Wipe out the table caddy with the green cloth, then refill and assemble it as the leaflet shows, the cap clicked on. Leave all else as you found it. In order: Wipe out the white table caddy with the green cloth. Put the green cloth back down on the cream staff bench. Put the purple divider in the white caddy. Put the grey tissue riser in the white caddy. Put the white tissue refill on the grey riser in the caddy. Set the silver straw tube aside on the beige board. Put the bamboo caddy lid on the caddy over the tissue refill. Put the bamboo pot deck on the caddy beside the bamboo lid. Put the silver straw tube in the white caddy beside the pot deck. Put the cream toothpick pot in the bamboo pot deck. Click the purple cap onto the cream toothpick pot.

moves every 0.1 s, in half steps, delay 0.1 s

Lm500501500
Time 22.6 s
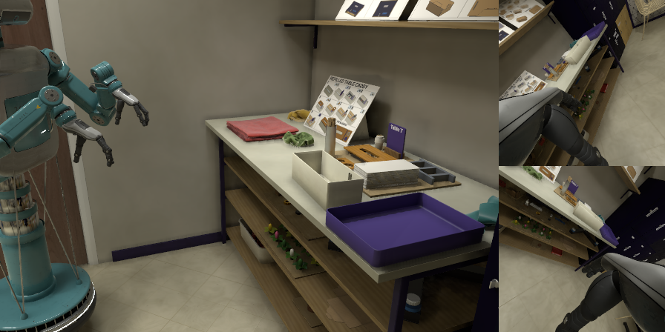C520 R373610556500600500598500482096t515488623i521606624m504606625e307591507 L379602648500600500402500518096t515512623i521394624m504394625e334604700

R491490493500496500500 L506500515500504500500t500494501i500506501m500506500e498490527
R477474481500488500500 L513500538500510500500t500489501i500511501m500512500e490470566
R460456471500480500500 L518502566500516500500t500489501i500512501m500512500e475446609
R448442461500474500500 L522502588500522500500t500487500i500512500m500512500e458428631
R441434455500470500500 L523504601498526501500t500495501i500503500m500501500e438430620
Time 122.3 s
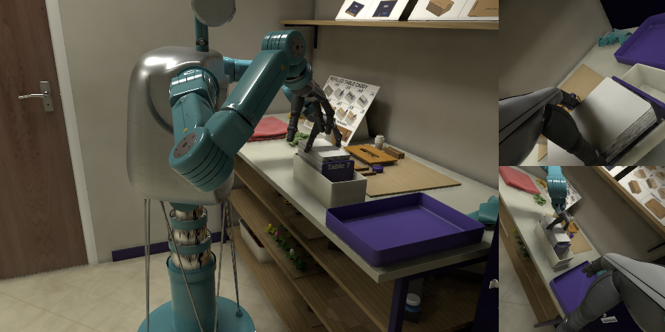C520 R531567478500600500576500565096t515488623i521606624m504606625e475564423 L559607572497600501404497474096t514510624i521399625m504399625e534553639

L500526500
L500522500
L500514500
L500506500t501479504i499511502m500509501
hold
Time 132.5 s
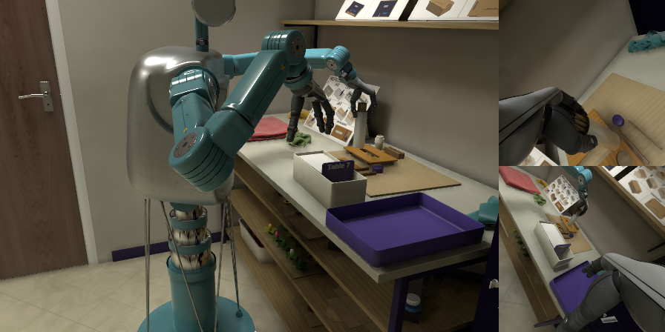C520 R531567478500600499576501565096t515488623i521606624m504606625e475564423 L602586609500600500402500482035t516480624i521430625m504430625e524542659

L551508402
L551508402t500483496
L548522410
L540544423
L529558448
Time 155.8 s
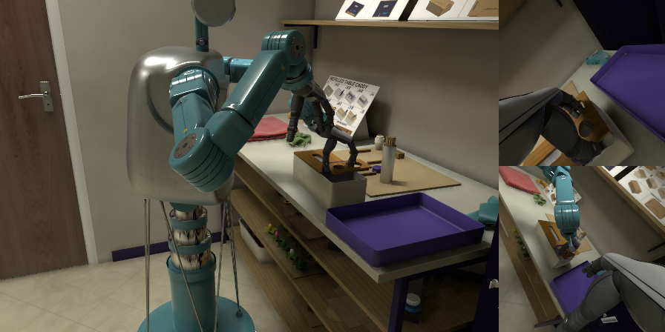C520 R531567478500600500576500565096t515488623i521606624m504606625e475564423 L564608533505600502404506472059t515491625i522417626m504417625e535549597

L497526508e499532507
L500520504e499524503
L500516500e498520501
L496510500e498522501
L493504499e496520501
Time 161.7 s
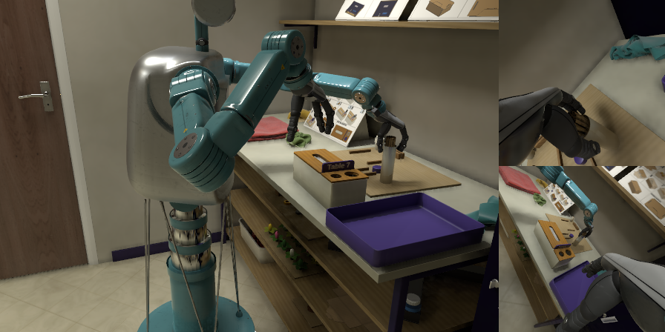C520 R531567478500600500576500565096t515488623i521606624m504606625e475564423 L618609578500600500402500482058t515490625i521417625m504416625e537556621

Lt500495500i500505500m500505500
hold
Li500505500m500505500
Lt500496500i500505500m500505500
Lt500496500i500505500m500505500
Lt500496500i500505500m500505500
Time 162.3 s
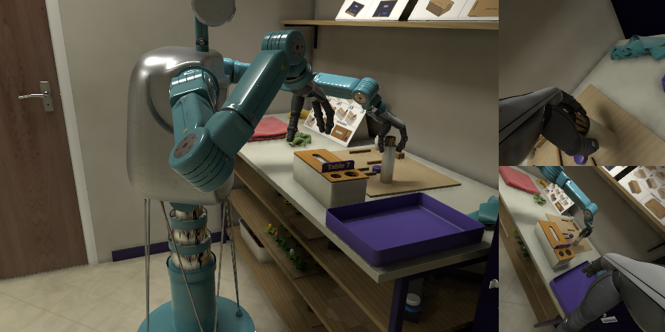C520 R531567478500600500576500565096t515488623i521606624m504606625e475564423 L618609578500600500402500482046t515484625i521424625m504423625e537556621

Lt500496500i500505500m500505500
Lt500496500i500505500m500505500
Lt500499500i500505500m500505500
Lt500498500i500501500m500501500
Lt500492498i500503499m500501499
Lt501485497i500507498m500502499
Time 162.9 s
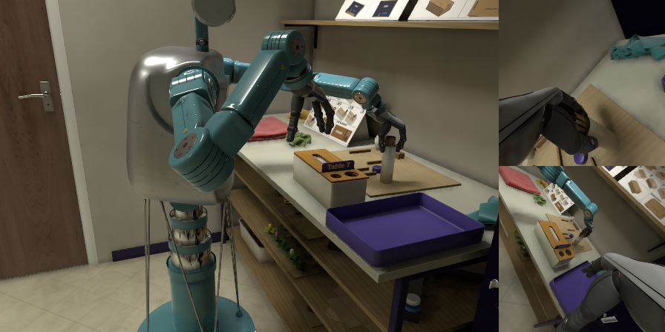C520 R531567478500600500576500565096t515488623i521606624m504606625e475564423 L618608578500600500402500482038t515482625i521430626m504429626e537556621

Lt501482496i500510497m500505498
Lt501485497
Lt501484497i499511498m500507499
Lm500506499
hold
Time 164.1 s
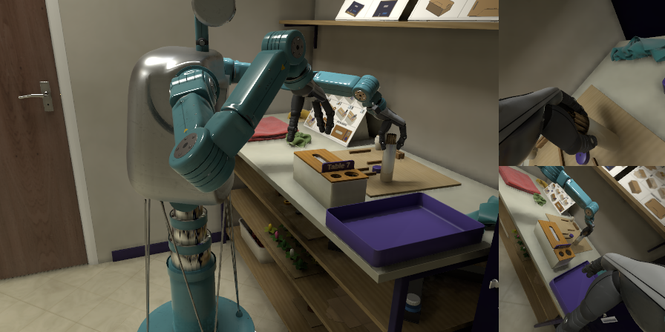C520 R531567478500600500576500565096t515488623i521606624m504606625e475564423 L618605578500600500402500482035t515479624i521430626m504429625e537554622

L479396480500502500500e501442504
L461406462501506502500
L441426444501508502500
L429448430500508500500
L422464424500508500500
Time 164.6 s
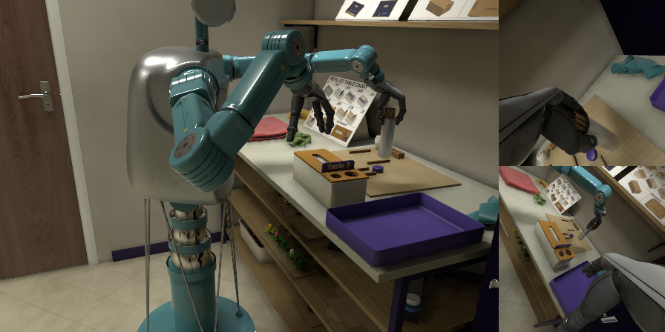C520 R531567478500600500576500565096t515488623i521606624m504606625e475564423 L610582571500600500401500485035t515479624i521430626m503429625e538542622

L419468422501508502500
L419470422501510502500e499478470
L421470422501510502500e498474462
L421472422501508502500e496476457
L421474422500508500500
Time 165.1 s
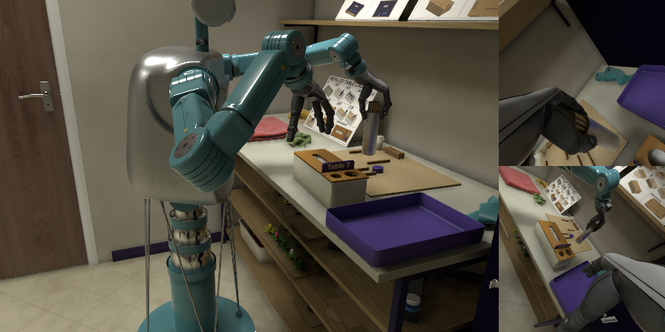C520 R531567478500600500576500565096t515488623i521606624m504606625e475564423 L590573551500600500400500493035t515479624i521430626m503429625e537537616

L434490438500508500500
L459518463
L483528483
L495520493
hold
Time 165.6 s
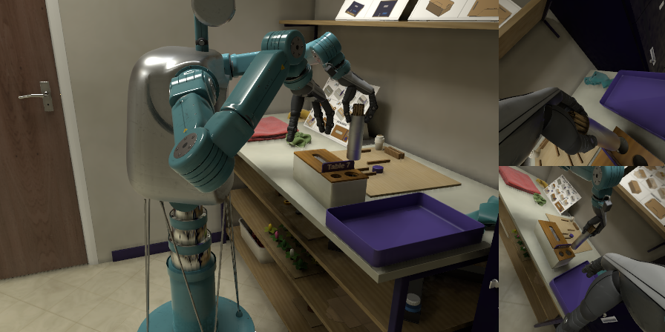C520 R531567478500600500576500565096t515488623i521606624m504606625e475564423 L576573537500600500400500498035t515479624i521430626m503429625e537536608

hold
hold
hold
L498522501501500497500
L496544500
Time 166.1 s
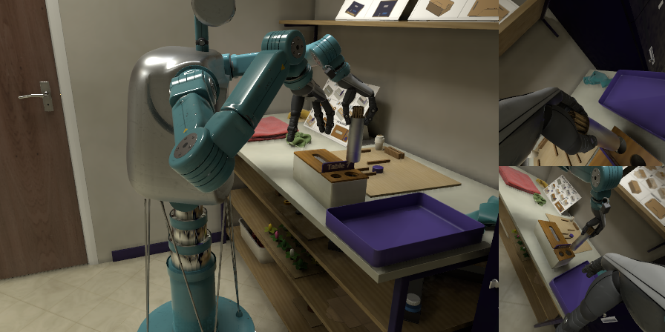C520 R531567478500600500576500565096t515488623i521606624m504606625e475564423 L576574537500600500400500498035t515479624i521430626m503429625e537537608

L496548500501500497500
L500540500
L500532500
L500526500e501508502
L500516500
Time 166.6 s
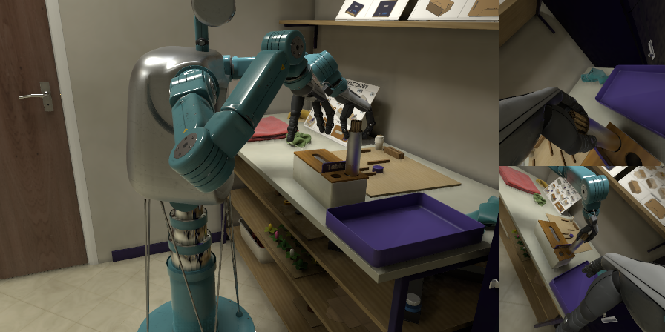C520 R531567478500600500576500565096t515488623i521606624m504606625e475564423 L576585537502600501400502498035t515479624i521430626m503429625e537543608

L500506500
hold
hold
L500520500m501506498
L500540500
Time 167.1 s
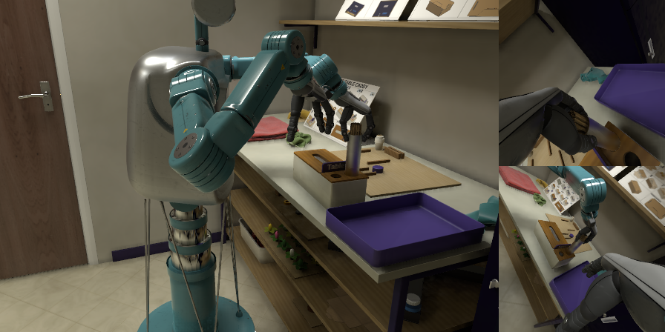C520 R531566478500600500576500565096t515488623i521606624m504606625e475564423 L576587537502600501400502498035t515479624i521430626m503429625e537543609

L500552500
L500550500
L498552501
L500552500
L500550500e498522501
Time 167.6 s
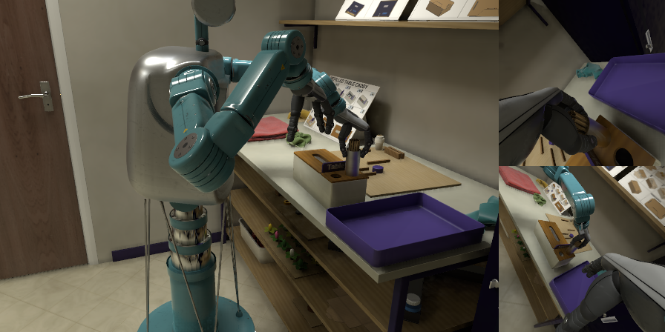C520 R531567478500600500576500565096t515488623i521606624m504606625e475564423 L575600537502600501400502498035t515479624i521430626m504429625e537550609

L500546500e498518501
L500536500
L500528500
L500514500
L500504500
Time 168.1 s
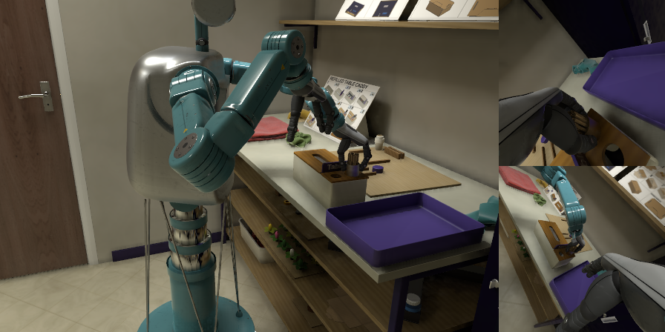C520 R531567478500600500576500565096t515488623i521606624m504606625e475564423 L576610537502600501400502498035t515479624i521430626m504429625e537555608

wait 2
Lt500492499i500505499m500503499
Lt501500500i500501500m500501500
Lt500501500i500499500m500499500
Lt500501500i500498500m500498500
Lt500501500i500497500m500497500
Lt500502500i500497500m500497500
Lt500506500i500492500m500493500
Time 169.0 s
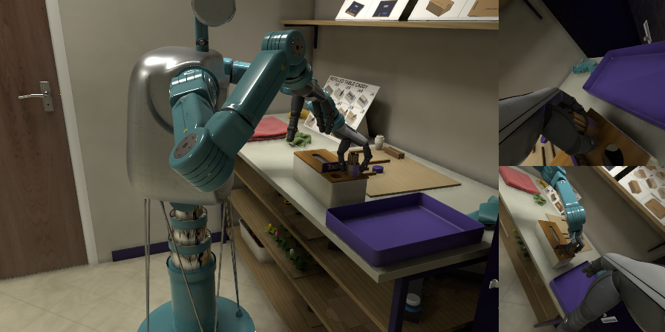C520 R531567478500600500576500565096t515488623i521606624m504606625e475564423 L576610537502600501400502498039t515482625i521428626m504427625e537556608

Lt500504500i500494500m500495500
hold
hold
L500488500
L500464500
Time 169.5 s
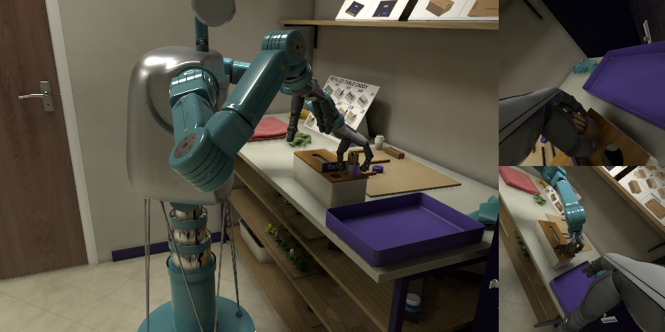C520 R531567478500600500576500565096t515488623i521606624m504606625e475564423 L576610537502600501400502498050t515486625i521421626m504421626e537556608

L501438508
L505420524
L511430549500498500500e505458545
L517458575500494500500e503472566
L522486592501492502500e498490581
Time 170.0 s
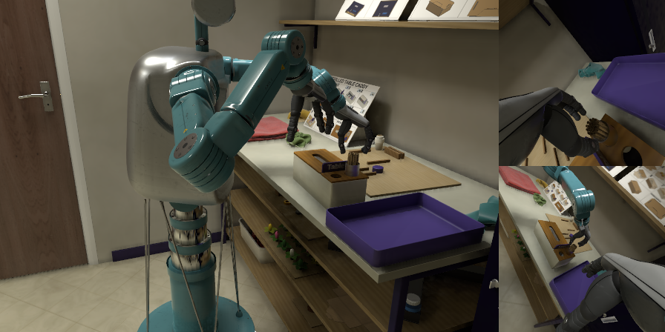C520 R531567478500600500576500565096t515488623i521606624m504606625e475564423 L577596542502600501400502498050t515486625i521421626m504421626e538548614

L523502601501492502500e492502587
L522510603501494502500e487506587
L522514603500494500500e482506585
L523514601500494500500e478506580
L522512597500494500500e475506577
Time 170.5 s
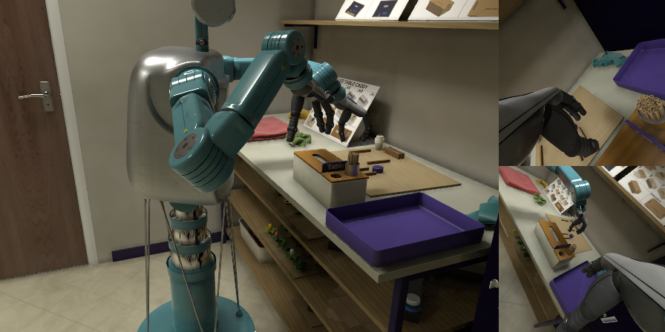C520 R531567478500600500576500565096t515488623i521606624m504606625e475564423 L582595568502600501400502491050t515486625i521421626m504421626e535548636

L519512585499494503500e476506564
L514508568501494502500
L511504543
L504502520
L502502506
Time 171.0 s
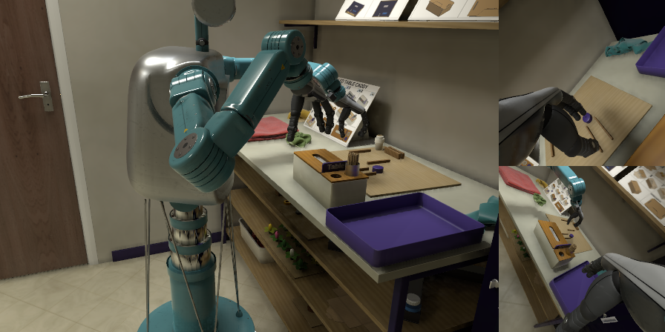C520 R531566478500600500576500565096t515488623i521606624m504606625e475564423 L586598587501600501401501487050t515486625i521421626m504421626e530549650

hold
L500500500
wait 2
B501501499
B505508490
B513520473
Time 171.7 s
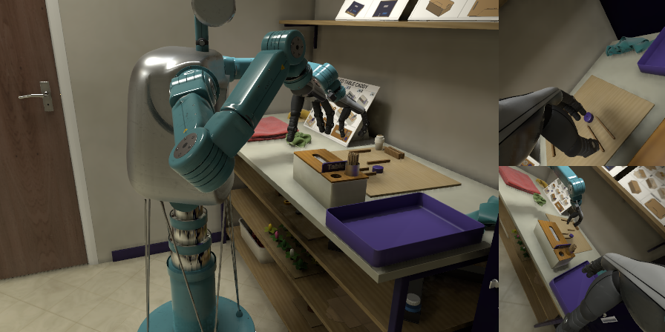C520 R531567478500600500576500565096t515488623i521606624m504606625e475564423 L587598588501600501401501487050t515486625i521421626m504421626e530549651

B522532458
B526538451
B524537454
B518528465
B509513482
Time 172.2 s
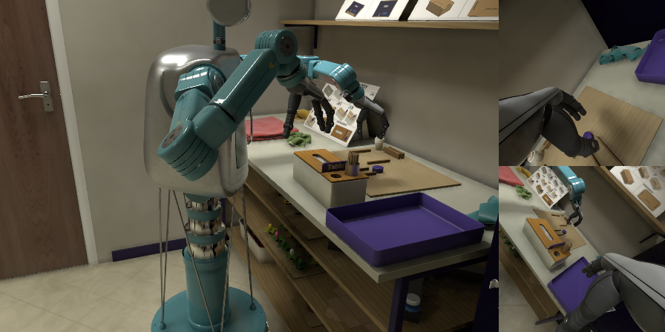C520 R531567484500600500585500552096t515488623i521606624m504606625e467564436 L603598583501600501400501503050t515486625i521421626m504421626e554549654

hold
hold
hold
hold
hold
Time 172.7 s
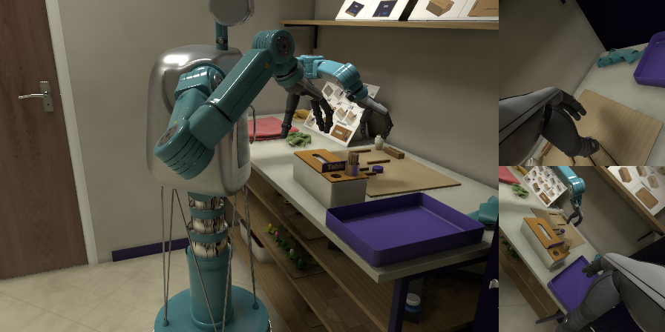C520 R530566483500600500586500550096t515488623i521606624m504606625e465564439 L604598581501600501400501504050t515486625i521421626m504421626e559549653

hold
L510504526500498500500i500499500m500499500
L522510556500496500500t500502500i500498500m500498500
L533518582500494500500
L539520597500494500500
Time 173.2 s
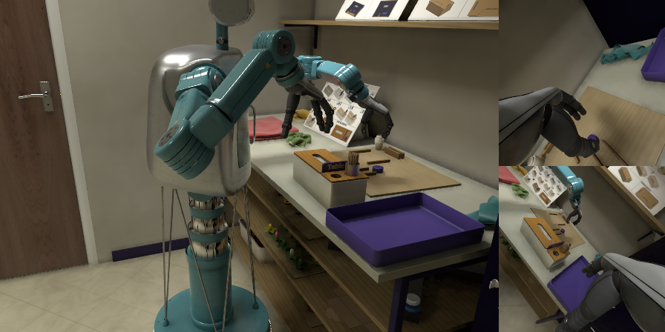C520 R530567483500600500586500550096t515488623i521606624m504606625e465564439 L607599589501600501400501503052t515487625i521420626m504420626e558550657

L542522606500492500500e470504564
L545520607498492501500e469500558
L545520607498492501500e469504551
L542522606500492500500e467506548
L542522606500492500500e471508540
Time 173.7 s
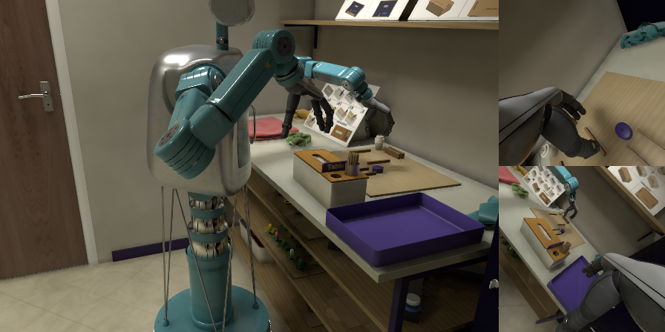C520 R530566483500600500586500550096t515488623i521606624m504606625e465564439 L618605616500600500400500496053t515488625i521419626m504419626e550551673

L543522608500492500500e473506535
L543522608500492500500e480506525
L542522606500492500500e484504519
L544520605500492500500
L544520605500492500500
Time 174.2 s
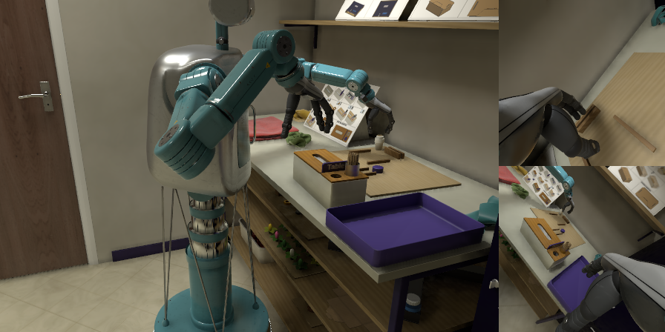C520 R530567483500600500586500550096t515488623i521606624m504606625e465564439 L629610644500600500401500489053t515488625i521419626m504419626e544553681

L544522603499494498500
L542520599501494497500
L534516584502494499500
L524512559
L513508533500496500500
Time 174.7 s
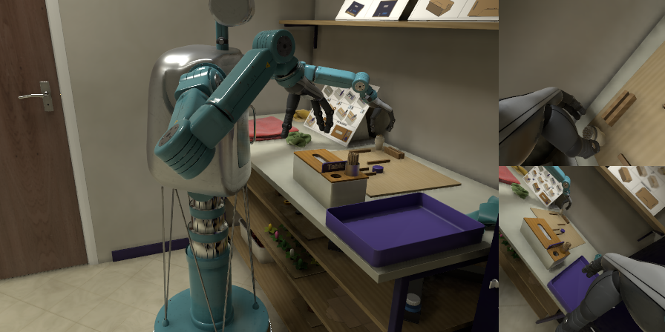C520 R530566483500600500586500550096t515488623i521606624m504606625e465564439 L639615668500600500401500483054t515488625i521419626m504419626e544556680

L508502514
hold
hold
hold
hold
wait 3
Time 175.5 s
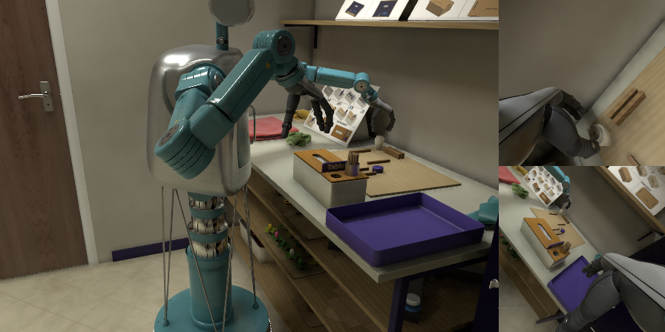C520 R530567483500600500586500550096t515488623i521606624m504606625e465564439 L640616671500600500402500482054t515488625i521419626m504419626e545557678

L499500503
hold
hold
hold
L499518498
L499536498499502498500
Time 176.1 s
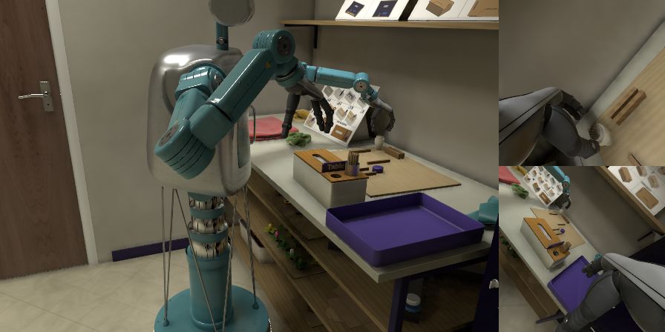C520 R530567483500600500586500550096t515488623i521606624m504606625e465564439 L640616672500600500402500482054t515488625i521419626m504419626e545557678

L499542498
L501534497e505508491
L501530497
L500526500
L498520501
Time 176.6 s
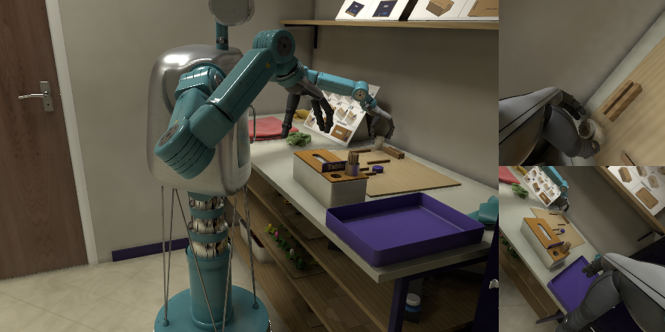C520 R530566483500600500586500550096t515488623i521606624m504606625e465564439 L640625671501600500401500483054t515488625i521419626m504419626e546560676

L500508500
L500502500
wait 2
Lt500494500i500505500m500505500
hold
Li500505500m500505500
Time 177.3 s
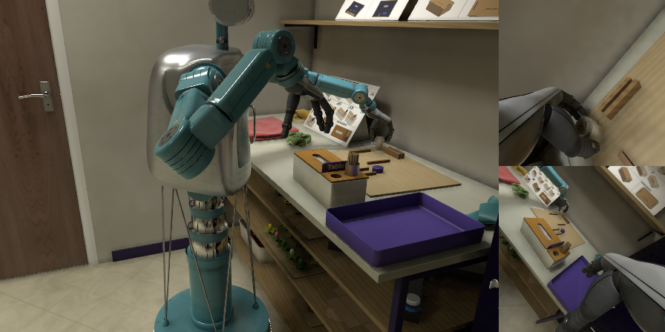C520 R530567483500600500586500550096t515488623i521606624m504606625e465564439 L640627671501600500401500483052t515487625i521420626m504420626e546561676

Lt500495500i500506500m500505500
Lt500496500i500506500m500505500
Lt500496500i500506500m500505500
Lt500496500i500506500m500505500
Lt500500499i500501500m500506500
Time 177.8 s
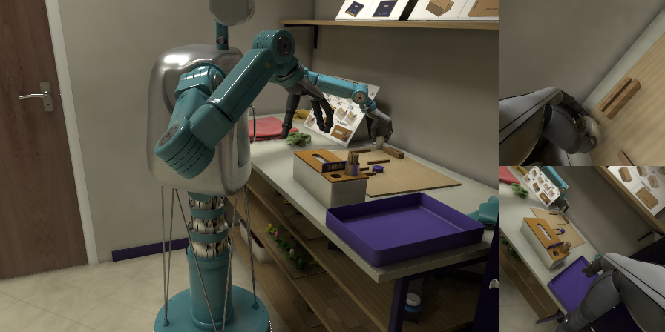C520 R530567483500600500586500550096t515488623i521606624m504606625e465564439 L640627671501600500401500483037t515480625i521429626m504428626e546561676

Lt500496499i500503499m500501499
Lt501489498i499507498m500502499
Lt501482496i499510497m500503498
Lt501482496
Li500511497m501505498
